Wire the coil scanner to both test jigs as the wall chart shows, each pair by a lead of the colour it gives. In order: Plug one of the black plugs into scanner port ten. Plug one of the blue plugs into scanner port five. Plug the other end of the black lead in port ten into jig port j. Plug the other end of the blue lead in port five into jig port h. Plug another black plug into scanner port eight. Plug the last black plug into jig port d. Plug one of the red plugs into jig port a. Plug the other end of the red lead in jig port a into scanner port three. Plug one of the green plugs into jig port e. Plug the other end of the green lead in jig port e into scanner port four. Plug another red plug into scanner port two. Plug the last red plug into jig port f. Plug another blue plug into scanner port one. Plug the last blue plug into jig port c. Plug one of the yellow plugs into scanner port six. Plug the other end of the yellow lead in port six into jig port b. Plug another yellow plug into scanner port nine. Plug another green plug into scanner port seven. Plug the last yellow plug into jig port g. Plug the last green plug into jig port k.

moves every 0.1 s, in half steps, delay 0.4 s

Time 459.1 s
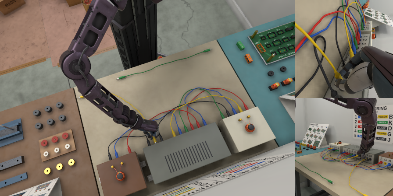C569 R494730291518579442596499529002t513528604i513550605m506537557r492535551l483534545e434643335

R496502511500496500500i499499500
R497502508
R499502507
hold
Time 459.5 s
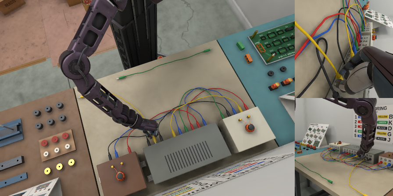C569 R494731292519579442595499530003t513528604i514551605m506537557r492535551l483534545e433643336

Rt500499500i500501500m500500502r500500501l500500501
Ri500502500r500500502l500499502
Rt500498500m499501503
Rt499503500i500496500m499500504r500499504l500499504
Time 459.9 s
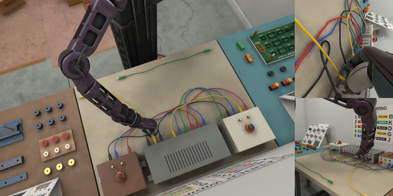C569 R493732294520579442595499532002t513528604i513550605m506537557r492535551l483534545e433643336

Ri500496500l500500503
R500498500i500496500
Rt500503500i500496500
Rt500503500i500496500
Rt501500500i500499500
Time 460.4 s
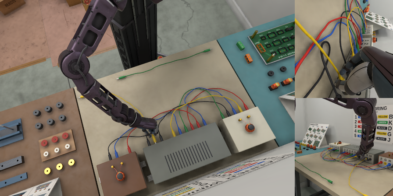C569 R493732294520579442595499532004t513527604i513551605m505537560r492535553l482533548e433643336

R501500502t501505498i501495497m500500499r500500499l500500499
Rt501508497i502492496m500500497r500500497l500500498
Rl501500498
Rt500509497i501492497m500500497l501500498
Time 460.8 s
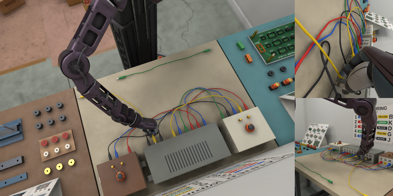C569 R493732294520579442595499532000t512530604i513547606m505536562r492534556l482533550e433643336

Rt501508497i501491497m500500497r500500498l501500498
Rr500500498l500500498
Rt501508497m500500497r500500498l500500498
Rr500500498l500500498
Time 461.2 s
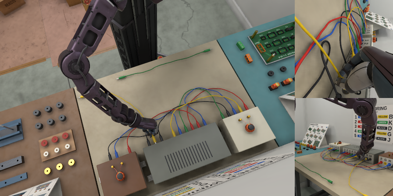C569 R493732294520579442595499532000t513531604i514546605m505537560r492534553l482533548e433643336

Rm500500498r500500498
Rm500500498r500500498l500501498
R502498499
R503496496m500500498r500501498
R504496494
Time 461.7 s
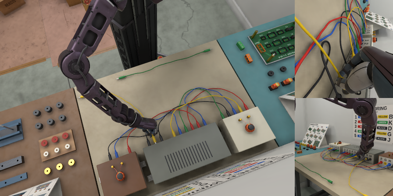C569 R493732294520579442595499532000t512531604i514546605m505537556r492534550l483533545e433643336

R503494492
R505496491
R506496488
R507498488
R506498488
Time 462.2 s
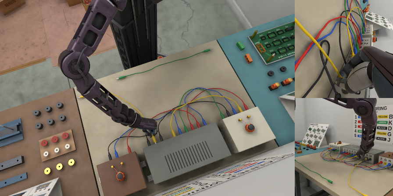C569 R493731294520579442595499532000t513531604i514546605m505537554r492535548l482534544e433643336

R505498487498500501500
R506500484
R505500482
R507498481
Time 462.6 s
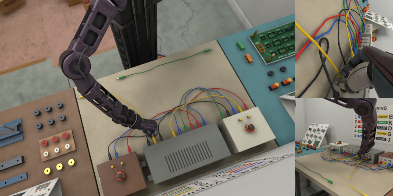C569 R494731292520579442595499532000t514531604i514546605m505537553r492535548l482534544e434642335

R505500482
hold
hold
R504498489
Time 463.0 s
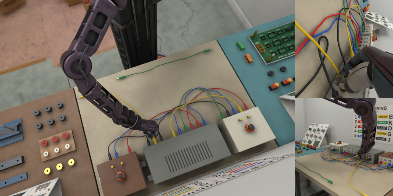C569 R494731291520579442595500532000t514531604i514546605m505537553r492535548l482534544e435642334

R503500492
R502500495
R501500497
R500498500
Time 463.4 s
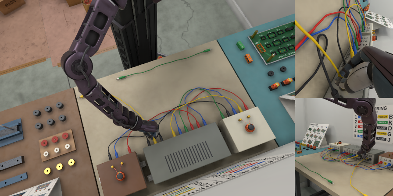C569 R494731291520579442595500532000t514531603i514546605m505537553r492535548l482534544e435643334

R501500502
hold
hold
hold
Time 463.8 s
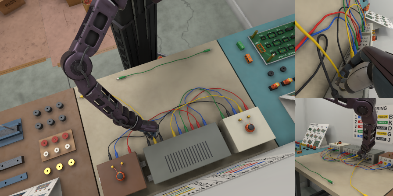C569 R494731291520579442595500532000t514531603i514546605m505537553r492535548l482534544e435642334

R501498502
hold
R500498504
hold
R498500505
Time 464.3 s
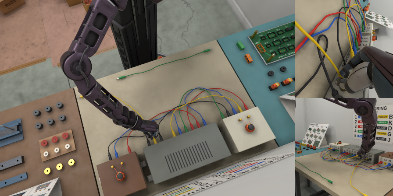C569 R494731291520579442595500532000t513531603i514546605m505537553r492535548l482534544e435643334

R498500505
hold
R500498504
hold
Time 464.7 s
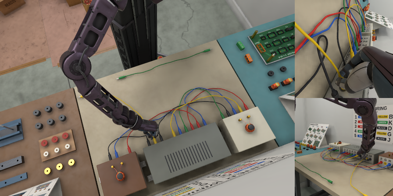C569 R494731291520579442595500532000t513531603i514546605m505537553r492535548l482534544e434642335

hold
Rt501507498i501492497m500501500r499501500l500501500
Rt501502500i500498499m500500502r500500501l500500501
Rt500496501i499505500m500499506r500499505l500499504
Rt500494501i499507500m500499508
Rt501493500i499507500
Rt500496500m500501504r500500502
Ri500502500r500500502l500500501
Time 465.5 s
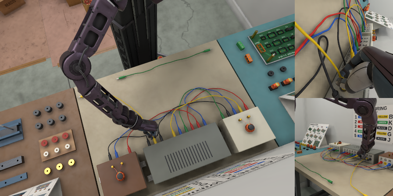C569 R494731292520579442595500532000t512531604i514546605m505537554r492535548l482534544e434642335

Rm500500501l500500501
Rr500500502l500500503
Rl500500502
hold
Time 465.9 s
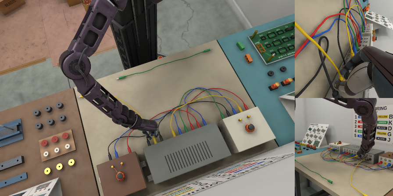C569 R494731292520579442595500532007t512525604i513553605m505536562r492534553l482533547e434642335

hold
R500490504
R499478512
R498466523
R498460538
R505456557501496502500
R518456571502492504500
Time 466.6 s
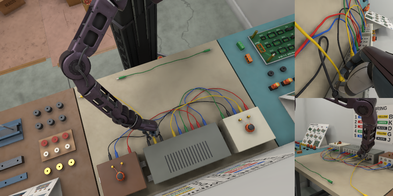C569 R494730292520579442595500532008t512525604i513554605m505537563r492534555l482533550e434642335

R538466575503484507500
R553478575506478508500
R565482571506474508500
R565484571506474508500
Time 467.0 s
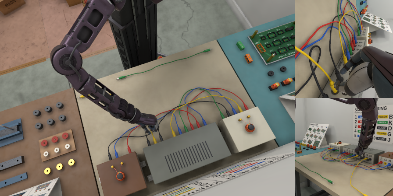C569 R493723298520579442595500532008t512525604i513554605m505537563r492534555l482533550e428636337

R565484573504476509500
R564486574505476511500
R565488576506474508500e524534495
R562492575505470506500
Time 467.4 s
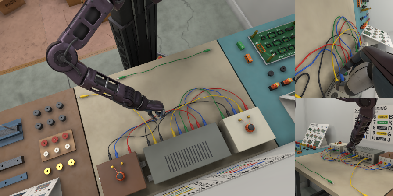C569 R502718312523582447590504544008t512525604i513554605m505537563r492534555l482533550e427634337

R557500575504468503500
R554506576503466501500
R550510578504466498500
R550512578504466498500
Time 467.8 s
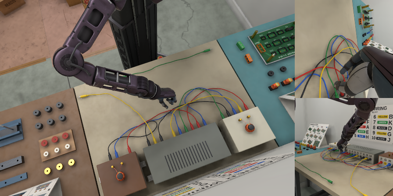C569 R514716326526585453581508558008t512525604i513554605m505537563r492534555l482533550e431638335

R549514576501466497500
R549514576501466497500
R547512577503466496500
R548512579504466498500
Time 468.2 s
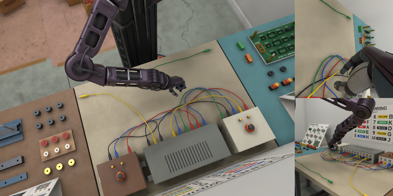C569 R524716340534586462566507575008t512525604i513554605m505537563r492534555l482533550e437646335

R550512578504464498500
R550512578502464499500
R549514576502464499500
R547514577502466499500
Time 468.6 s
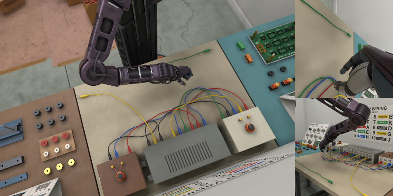C569 R533719355543586472547505588008t512525604i513554605m505537563r492534555l482533550e446655335

R547514577503466496500
R550512578503466496500
R549512576504466498500
R548512574502466499500
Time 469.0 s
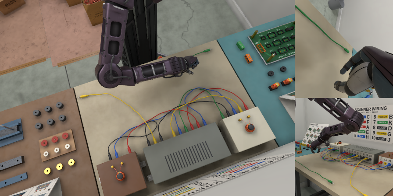C569 R543722370549586484525503597008t512525604i513554605m505537563r492534555l482533550e458663336

R550514574501466497500
R551516575501466497500
R545520567503470496500
R533528555504474494500
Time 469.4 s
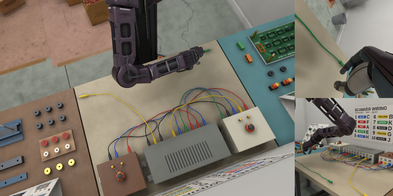C569 R552724385553585498502501600008t512525604i513554605m505537563r492534555l482533550e473669339

R520536537503482492500
R509542524502488490500
R504538514502494490500
R502528508
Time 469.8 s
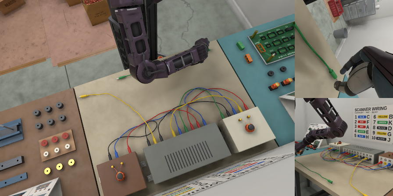C569 R561728399554584511480500598008t512525604i513554605m505537563r492534555l482533550e489673345

R503514505
R502506504500500500500
hold
hold
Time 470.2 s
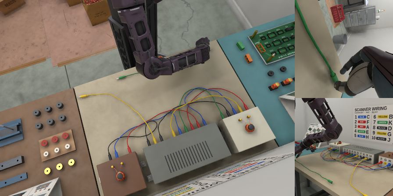C569 R564735405557580518471500596008t512525604i513554605m505537563r492534555l482533550e492677350

hold
R500502500
R501506502
R501506502
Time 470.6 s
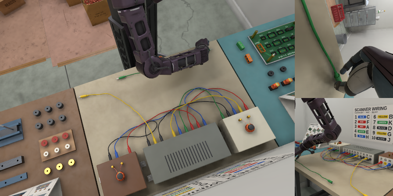C569 R564737405558579518471500596008t512525604i513554605m505537563r492534555l482533550e493677352

R501504502
hold
R501504502
hold
hold
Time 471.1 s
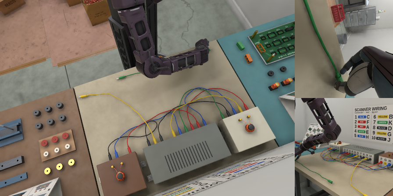C569 R564738405558579518471500596008t512525604i513554605m505537563r492534555l482533550e493678352

hold
Rt500504500i500497500
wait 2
Rt500504500i500496500
Rt500504500i500496500
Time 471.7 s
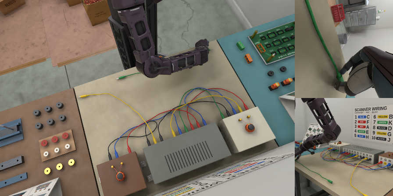C569 R564738405558579518471500596008t512525604i513554605m505537563r492534555l482533550e493678352

Ri501495500
Rt501502499i501497499
Rt501506498i501492497m500500498r500500499l500500499
Rt502508497i502490496m500500497r500500497l501500498
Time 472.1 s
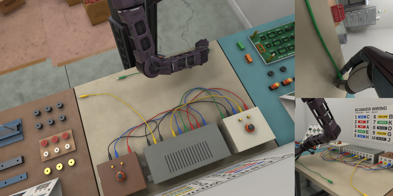C569 R564738405558579518471500596003t512529604i513552605m505537563r492534555l482533550e493678352

hold
R500502500i501492498m500500497l501500498
Ri501491497m500500497r500500498l500500498
Rr500500498l500500498
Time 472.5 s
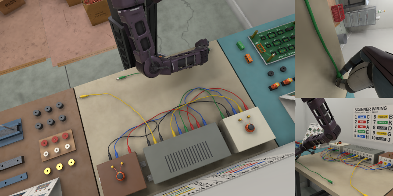C569 R564738405558579518471500596001t512530604i513551606m505537562r492534555l482533550e493678352

Rt501508498m500500497r500500498l500500498
Rr500500498l500500498
hold
Rm500500498r500500498l500501498
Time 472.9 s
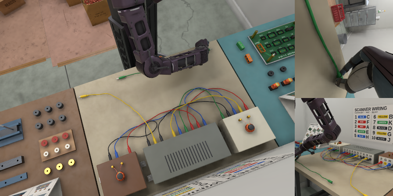C569 R564738405558579518471500596000t513530604i513550605m505537558r492534552l483533547e493678352

hold
hold
R501494502m500501498r500501499l500501499
R500486500500500500500
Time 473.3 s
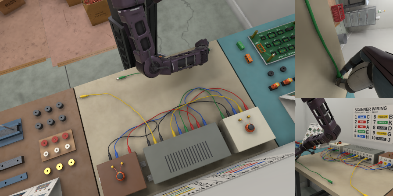C569 R564738405558579518471500596000t513530604i513550605m505537555r492534549l482533545e493678352

R500474496500504500500t500507498i501493498
R499466489500510500500t500504499i501496499m500500501r499501500
R497456479500518500500m500499502r499501501l500500501
R493454470500524500500m500499503r500500502l500499502
R488460461501526497500r500500502
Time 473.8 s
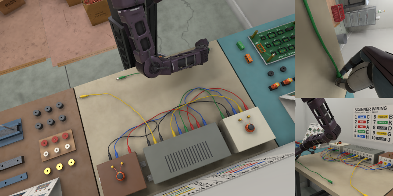C569 R564737405558579518471500596001t513530604i513550605m505538553r492534548l482535543e492678352

R485472454502526499500
R480482448500526500500
R476488445500526500500
R476494445500526500500
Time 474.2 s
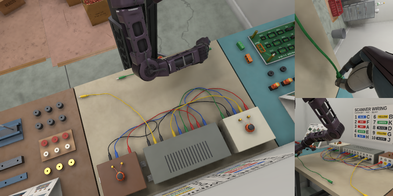C569 R564729401560579512481500598001t512530604i514550605m505537555r491535549l482535544e488675347

R476496445500526500500
R478494444500526500500
R477492442500526500500
R476492445500524500500
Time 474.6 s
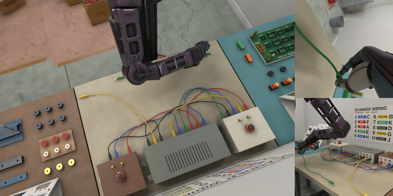C569 R560725391561579502498500600001t512530604i514550605m505537556r492535550l482534545e478673342

R478494444498524501500
R478494444498524501500
R478492444500526500500
R478492444500526500500
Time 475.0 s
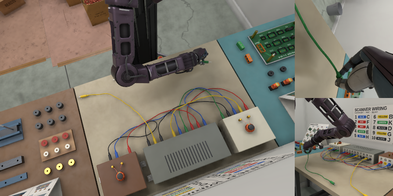C569 R556724380560579491515499599001t512530604i514550605m505537556r492535550l482534545e468670340

R476492445500526500500
R476492445499526498500
R476492445499524498500
R473496447500524500500t502504499i500496499m500500501r500500501l500500501
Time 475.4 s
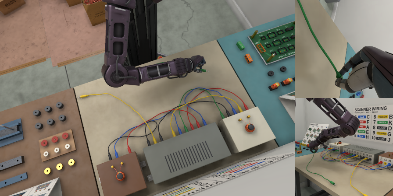C569 R551722368558579481531500595001t512530604i514550605m505537556r492535550l482534545e460666338

R469498448498522501500
R465500450498522501500
R462502452500520500500
R460502453500520500500
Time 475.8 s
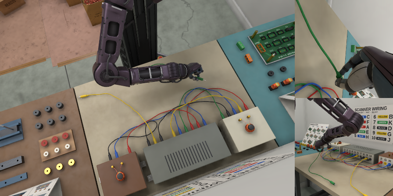C569 R546721357554579472547499588001t512530604i514550605m505537556r492535550l482534545e453663338

R461502454500520500500
R461502454498520501500
R461502454500520500500t499504499
R461504454500520500500
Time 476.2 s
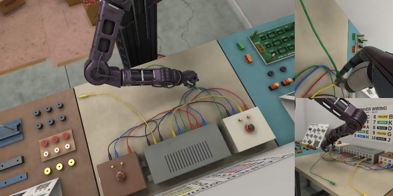C569 R540721347550579464559499581001t514530605i513550605m505537557r492535551l482534546e446659338

R460504453500520500500
R463502454498520501500
R460502453498520501500
R461500454500520500500
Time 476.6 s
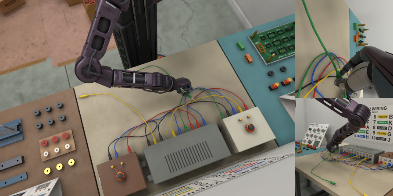C569 R532721337544579458569499572001t514530605i513550605m505537557r492535551l482534546e440655338

R461500454500520500500
R461502454500522500500
R460504453498522501500
R462506452500520500500
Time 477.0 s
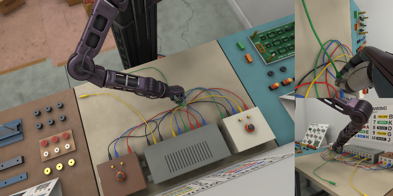C569 R524722328538579452578499562001t513530605i513550605m505537557r492535551l482534546e435651339

R463510454500520500500
R465516454500520500500
R466522456498520501500
R471524458498516501500
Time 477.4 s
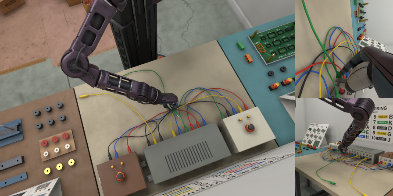C569 R516722319531579448586499550001t513530605i513550605m505537557r492535551l482534546e431648340

R478524464500514500500
R489520468500510500500
R496514473
R501508479498502501500
